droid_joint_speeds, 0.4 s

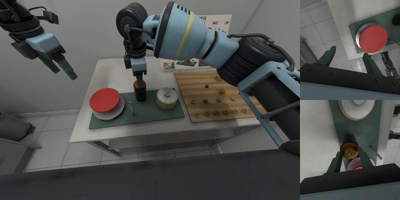R joints 121 7 -80 79 -91 100 -26, 527 14 148, 0 1 -100, -99 -14 0, 45. L joints 134 50 -84 100 -79 104 -157, 509 274 223, 0 0 -100, -47 -88 0, 76. Torso joints 361. Base. Head -5 54. Camera 203 -6 452, 58 -5 -81, -8 -100 0

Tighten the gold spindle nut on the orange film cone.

[0.00, 0.00, 0.00, 0.00, 0.00, 0.00, 0.00, 0.68, 0.00, 0.00, 0.00, 0.00, 0.00, 0.00, 0.00, 0.31, 0.000, 0.000, 0.000, 0.000, 0.00, 0.00]
